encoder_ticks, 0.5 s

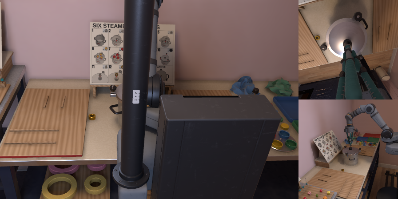R joints -52 56 31 88 -20 73 -54, 554 94 258, 0 0 -100, 49 -87 0, 17. Torso joints 807. Base. Camera -600 219 864, 83 -12 -54, -11 -99 7
1455,2690,2397,3046,1819,2874,1434,17,807,0,0,2048

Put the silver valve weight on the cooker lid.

1451,2695,2402,3053,1825,2856,1438,13,807,0,0,2048
